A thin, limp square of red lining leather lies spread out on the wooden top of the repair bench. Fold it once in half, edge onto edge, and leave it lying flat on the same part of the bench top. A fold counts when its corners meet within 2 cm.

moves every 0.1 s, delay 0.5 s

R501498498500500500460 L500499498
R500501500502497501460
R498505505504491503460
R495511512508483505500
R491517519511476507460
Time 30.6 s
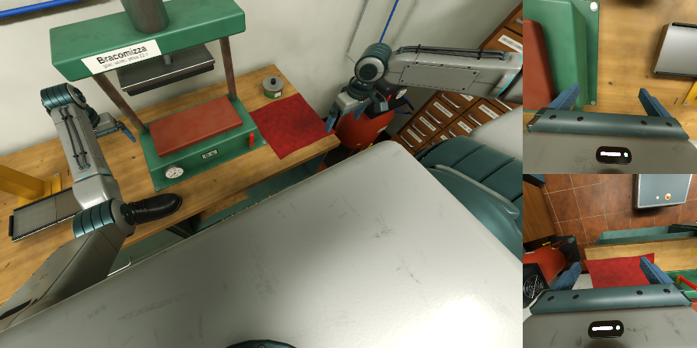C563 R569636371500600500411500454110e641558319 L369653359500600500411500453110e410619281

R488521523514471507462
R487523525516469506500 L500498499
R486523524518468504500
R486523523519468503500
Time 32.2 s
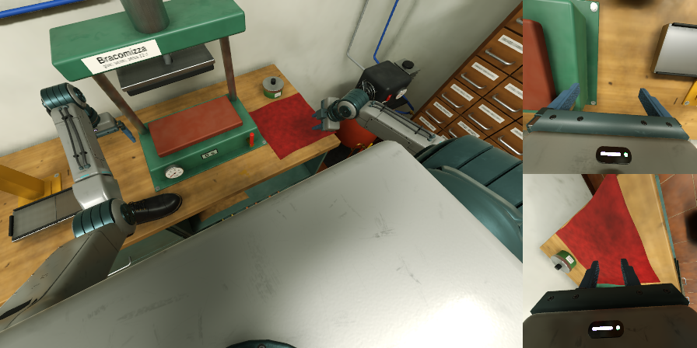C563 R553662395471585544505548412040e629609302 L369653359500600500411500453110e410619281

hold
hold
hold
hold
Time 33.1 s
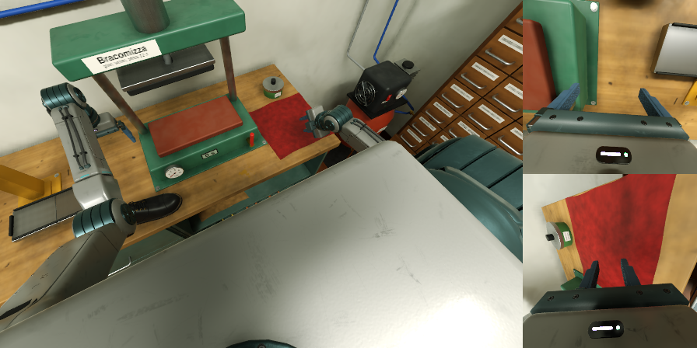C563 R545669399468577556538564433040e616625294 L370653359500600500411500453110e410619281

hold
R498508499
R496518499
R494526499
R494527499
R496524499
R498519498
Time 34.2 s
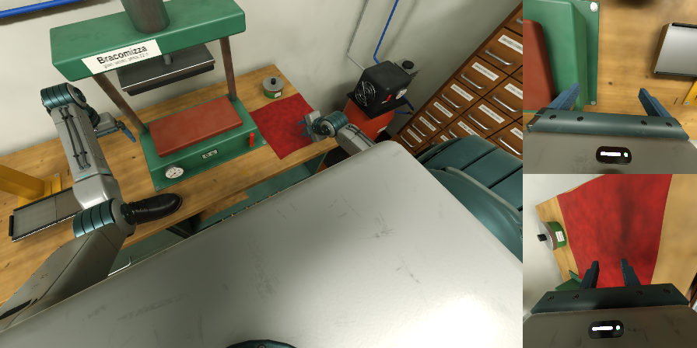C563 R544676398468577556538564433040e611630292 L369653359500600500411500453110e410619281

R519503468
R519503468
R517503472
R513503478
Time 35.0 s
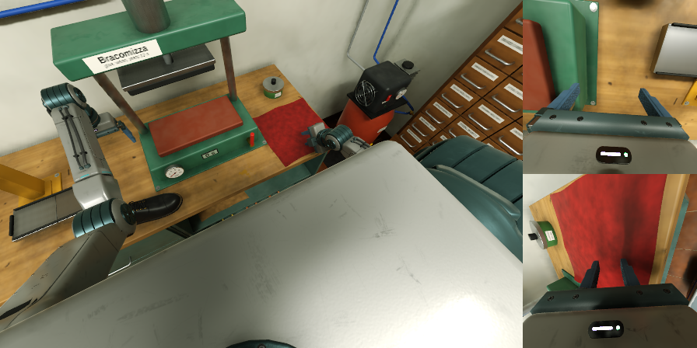C563 R549681388468576557538565434038e619626284 L370653359500600500411500453110e411619281

hold
R502497494502500501500 L500499499
R499491488505500502500
R489488476509500505500
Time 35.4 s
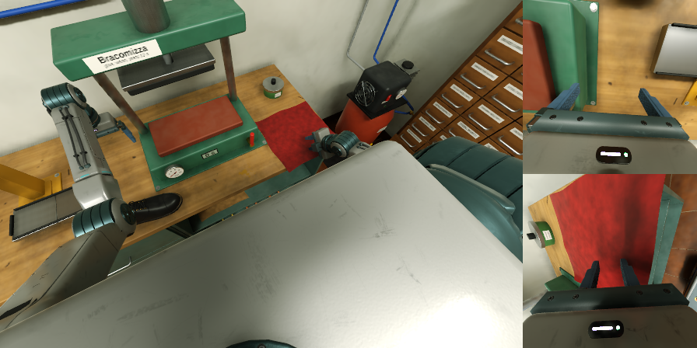C563 R552681383468576557538565434038e624621282 L370653360500600500411500453110e410619281

R477487464513499507500
R468490453514500508500
R465494448515500509500
R467500448515500509500 L499499498
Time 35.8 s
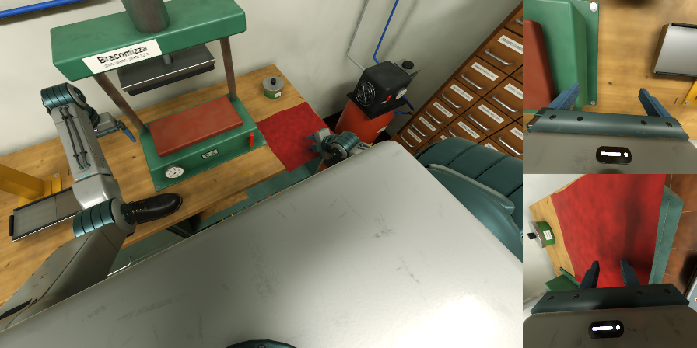C563 R553680382467575557537566435040e625621281 L370653359500600500411500453110e411619281

R473506451514500508500
R479514461513500507500
R484520474512500507500
R486519491508499505500
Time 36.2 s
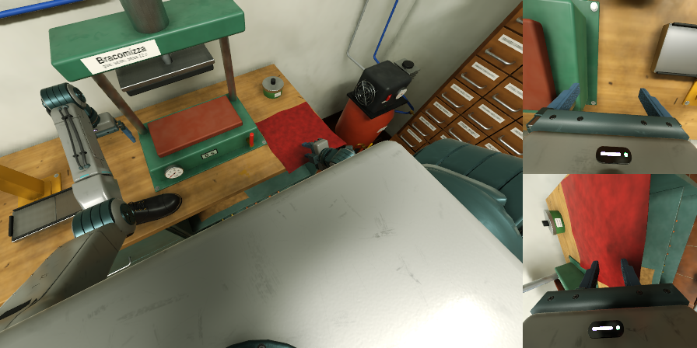C563 R545677370462564567532577445040e624621269 L369653359500600500411500453110e410619281

R488513504
R491506511
R494503511
hold
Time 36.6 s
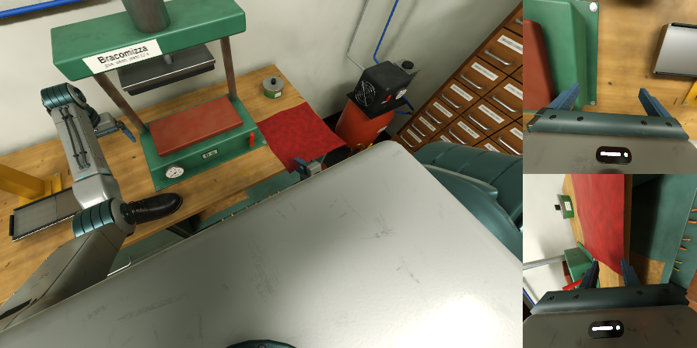C563 R536680355457548577524588459040e613628245 L369653360500600500411500453110e410619282

R499499502
hold
hold
hold
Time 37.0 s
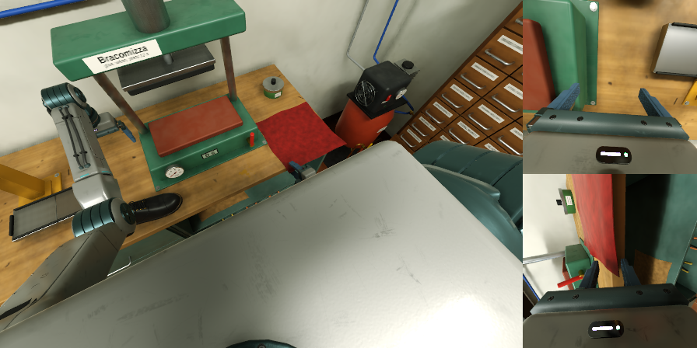C563 R532685356455542579521591464040e604633240 L369653360500600500411500453110e410619281

hold
hold
hold
R500499499
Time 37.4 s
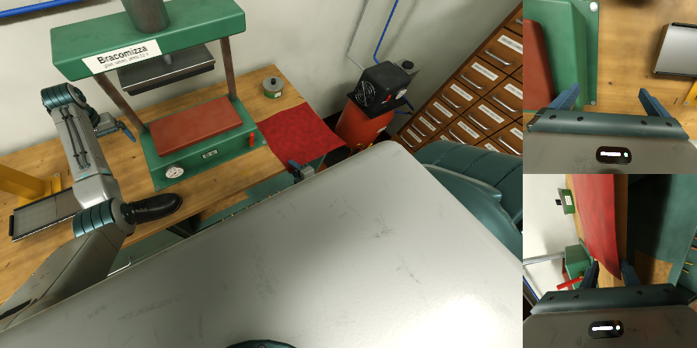C563 R531685358455542579521591463040e603634242 L369653360500600500411500453110e410619281

hold
hold
R501499499500500500460
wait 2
R500499499
hold
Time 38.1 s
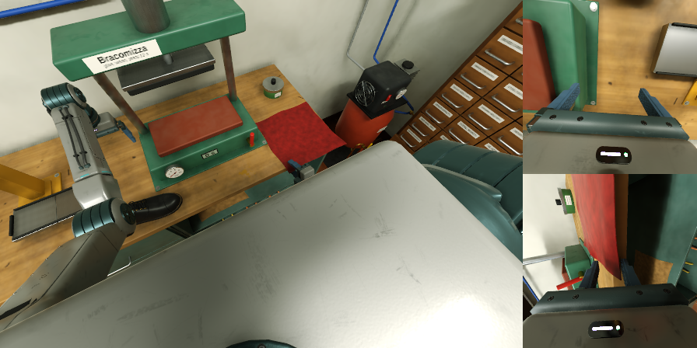C563 R531685358455542579521591463040e603634242 L369653360500600500411500453110e410619281

hold
hold
hold
R500498500
R499494502496502498500
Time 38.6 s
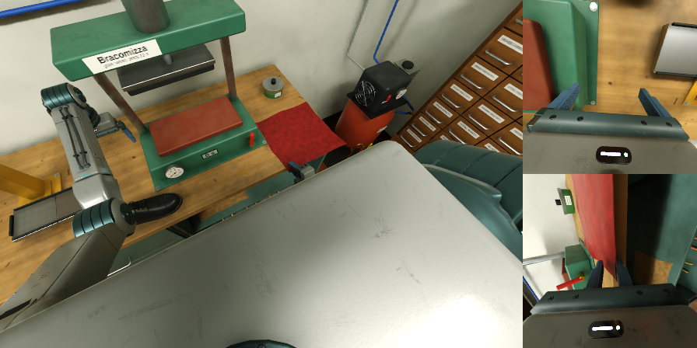C563 R531685358455542578521591463012e603634242 L369653360500600500411500453110e410619281

R498488505491503495500
R496481511484505491500
R494477516478506489500
R492476520475507488500
R492478523474509488500
R493481526473510488500
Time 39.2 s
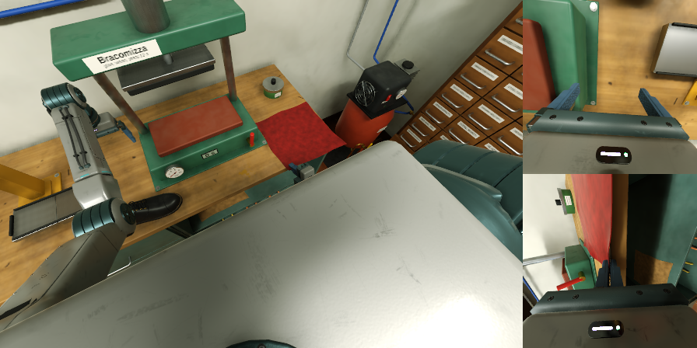C563 R531685358455543578521590462002e603634242 L369653360500600500411500453110e410619281

R493483530473512489500
R494486533473513490500
R494489537474515492500
R497492540475517494500
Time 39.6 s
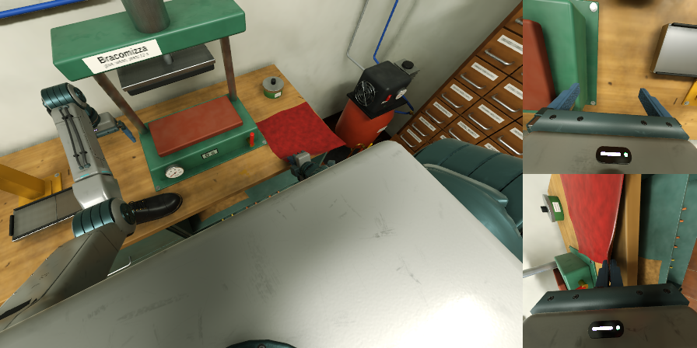C563 R529678363466564569528577442002e601638252 L369653360500600500411500453110e410619282

R498493543477519495500
R496493545479518496500
R492491547481513497500
R484485545484503498500
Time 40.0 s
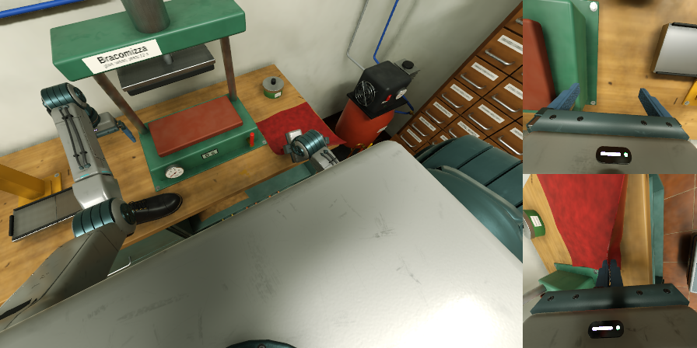C563 R527673373484586548527551418002e588646275 L369653359500600500411500453110e410619281

R477480542487492498500
R469487537492482499500
R463500532496476499500
R460516525499473500500
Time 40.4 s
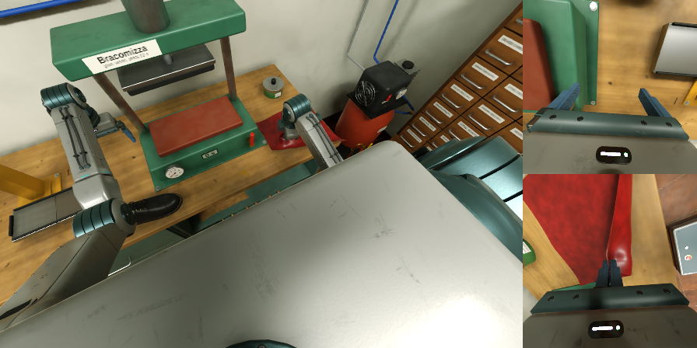C563 R526671388497597524511524403002e572645301 L370653359500600500411500453110e411619281

R461526520500473500500
R468532513501479500500
R476533508501486500500
R485528503
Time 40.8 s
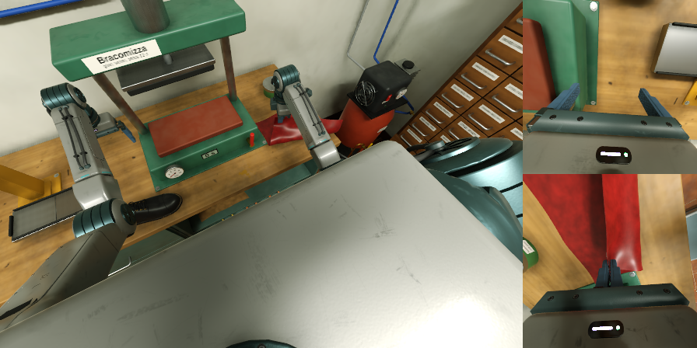C563 R519666403499600507515507401002e557638321 L370653359500600500411500453110e411619280

R492520500501497500500
R497511499
hold
hold
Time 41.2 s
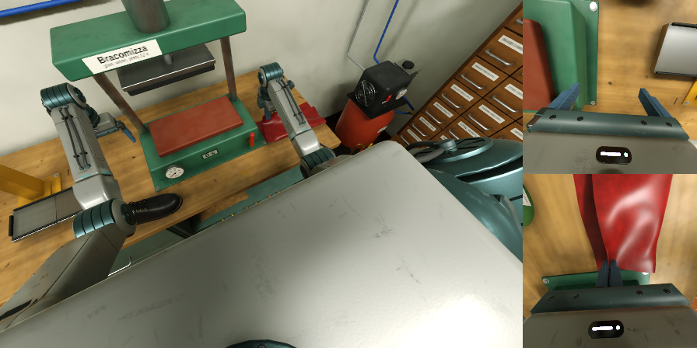C563 R506674411498600504544504410002e544634327 L370653359500600500411500453110e411619281

hold
hold
hold
R498499498
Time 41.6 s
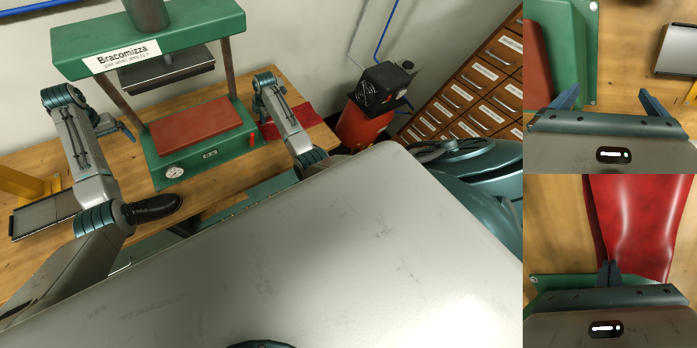C563 R502682412498600505549505413002e540634327 L370653359500600500411500453110e411619281

R496499497
R496499498
hold
hold
hold
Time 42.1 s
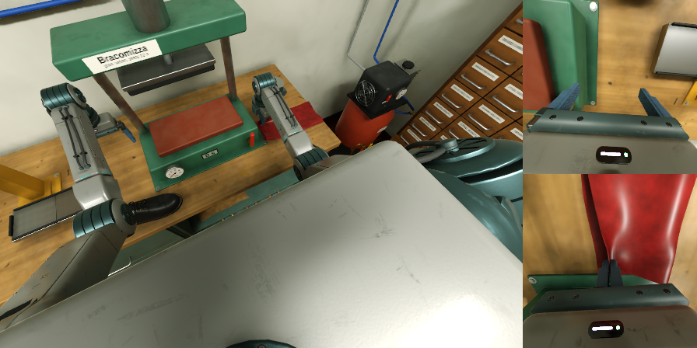C563 R502682412498600505549505413002e540634327 L370653359500600500411500453110e411619281

R500499499500500500523
hold
hold
hold
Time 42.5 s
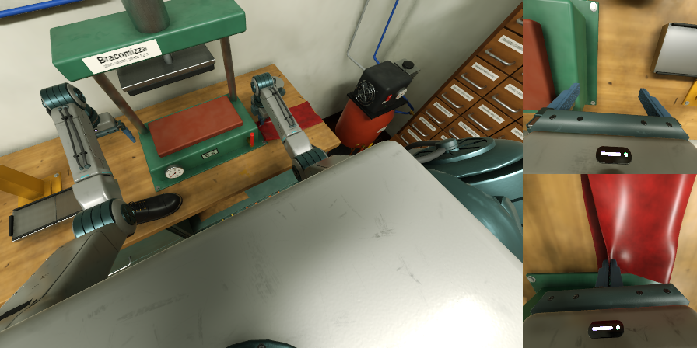C563 R501682412498600505549505413002e539634327 L370653359500600500411500453110e411619281

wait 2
R500497499
R500490500501499501500
R500481501502499502500
R506465501504499503500
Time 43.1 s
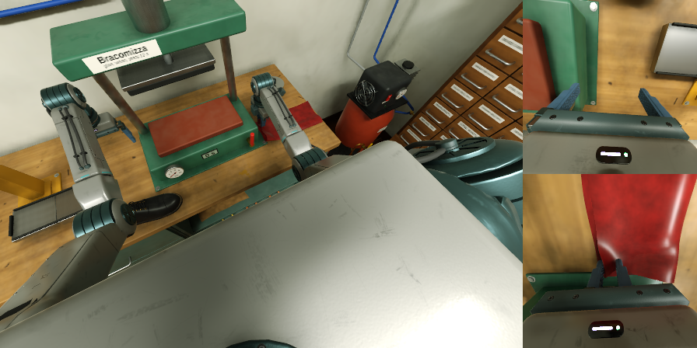C563 R501683412498600504549505413025e539634327 L370653359500600500411500453110e411619281

R515453500507500505500
R533448498511500507500
R549450497514500508500
R562455496515500508500
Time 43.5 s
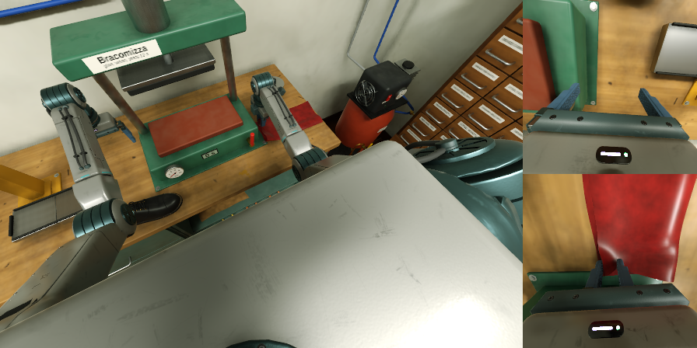C563 R500681412497600505550506413025e539634327 L370653359500600500411500453110e411619280

R568459497515500508500
R571464498513500508500
R569470499511499507500
R559478499508499505500
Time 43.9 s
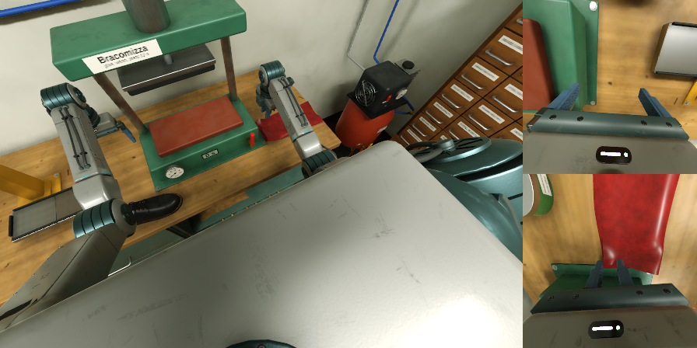C563 R507666412491599514549517415025e547635325 L370654359500600500411500453110e411619280

R545485499505500503500
R526491499503500502500
hold
hold
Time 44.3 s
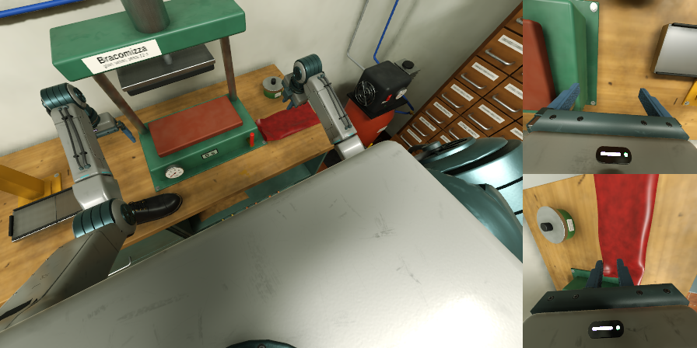C563 R530653412482593531547536419025e577634321 L370653359500600500411500453110e410619281

hold
hold
hold
hold
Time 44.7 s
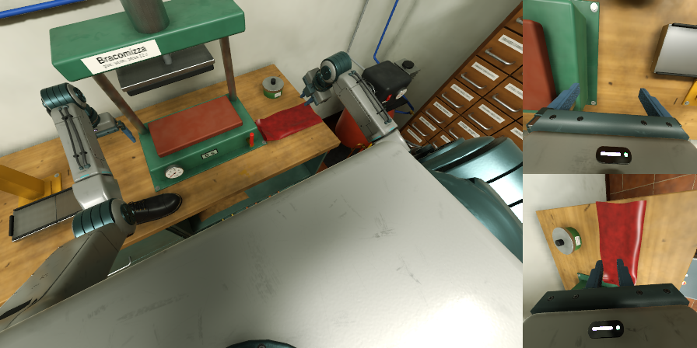C563 R544649412479590537545543422025e602624319 L369653359500600500411500453110e410619281

R500498498
hold
R499497498
hold
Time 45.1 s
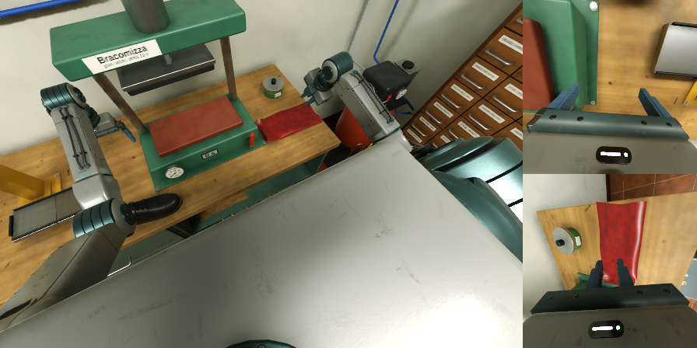C563 R545649412478590537545543422025e604623318 L370653359500600500411500453110e410619281

hold
R500498498
hold
hold
hold
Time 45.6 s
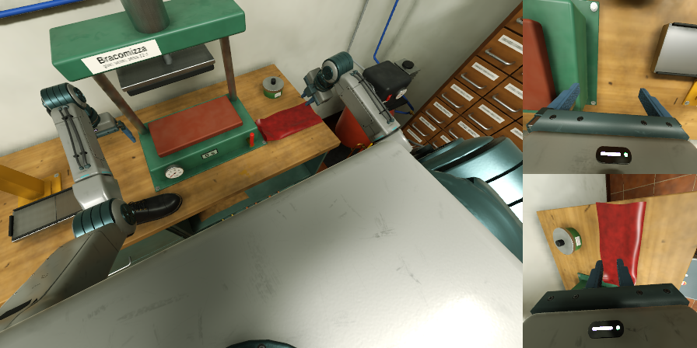C563 R545648412478590537545543422025e604623318 L369653359500600500411500453110e410619281

hold
hold
hold
hold
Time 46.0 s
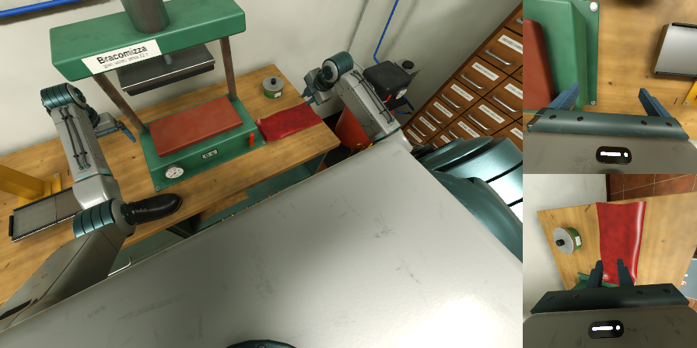C563 R545648412478590537545543422025e604623318 L369653359500600500411500453110e410619281

hold
hold
hold
hold
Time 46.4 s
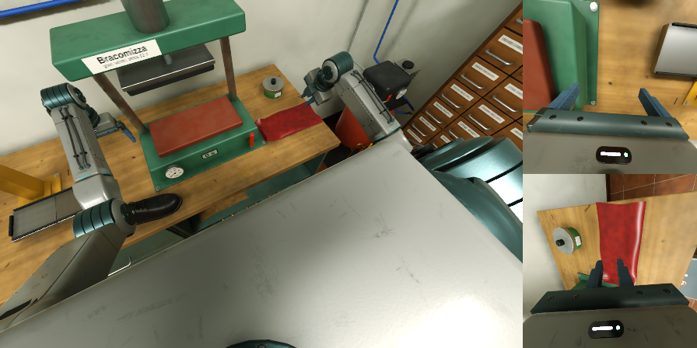C563 R545648412478590537545543422025e604623318 L369653359500600500411500453110e410619281

done
